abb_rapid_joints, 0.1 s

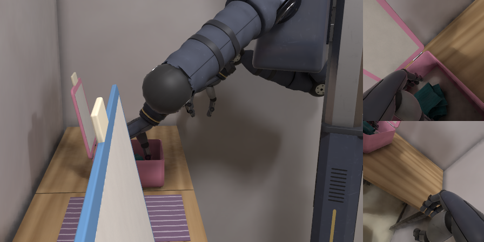R joints -19 24 -11 137 16 -75 6, 349 -179 84, 0 -1 -100, 94 35 -1, 38, tips 15 20 124, 21 73 125, 4 73 125, -12 74 121, -28 76 109. L joints 38 54 -81 123 8 -81 98, 415 224 40, 0 0 -100, -94 -34 0, 96, tips 15 10 124, 21 -103 125, 4 -104 125, -13 -105 121, -28 -99 105. Torso joints 737. Base. Camera -138 1306 510, 34 -90 -28, -94 -35 1
T_ROB_R: MoveAbsJ [-19.0,24.1,-11.4,137.1,15.5,-74.9,5.9], vmax, fine, tool0;
T_ROB_R: g_MoveTo 37.9;
T_ROB_R: Set_thumb [14.9,20.3,124.4];
T_ROB_R: Set_index [20.8,73.4,125.1];
T_ROB_R: Set_middle [3.9,73.0,125.3];
T_ROB_R: Set_ring [-12.3,73.7,121.5];
T_ROB_R: Set_little [-27.8,75.8,108.9];
T_ROB_L: MoveAbsJ [37.6,54.0,-81.3,122.5,8.3,-81.2,97.7], vmax, fine, tool0;
T_ROB_L: g_MoveTo 96.0;
T_ROB_L: Set_thumb [14.8,9.8,123.7];
T_ROB_L: Set_index [21.3,-103.5,125.0];
T_ROB_L: Set_middle [3.8,-103.8,125.1];
T_ROB_L: Set_ring [-12.7,-104.6,121.3];
T_ROB_L: Set_little [-27.5,-99.3,104.9];
Set_torso [736.6];
Set_base [0.0,0.0,0.0];

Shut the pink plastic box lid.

T_ROB_R: MoveAbsJ [-19.0,24.1,-11.4,137.1,15.5,-74.8,5.8], vmax, fine, tool0;
T_ROB_R: g_MoveTo 38.1;
T_ROB_R: Set_middle [3.8,73.6,125.2];
T_ROB_R: Set_ring [-12.3,73.7,121.4];
T_ROB_R: Set_little [-27.7,75.9,108.9];
T_ROB_L: MoveAbsJ [39.1,54.9,-80.9,124.8,10.1,-82.8,97.1], vmax, fine, tool0;
T_ROB_L: Set_thumb [14.8,10.1,124.3];
T_ROB_L: Set_index [21.0,-103.3,124.8];
T_ROB_L: Set_middle [3.9,-103.4,125.0];
T_ROB_L: Set_ring [-12.7,-103.8,121.2];
T_ROB_L: Set_little [-28.2,-102.6,102.8];
Set_base [0.1,0.0,0.0];
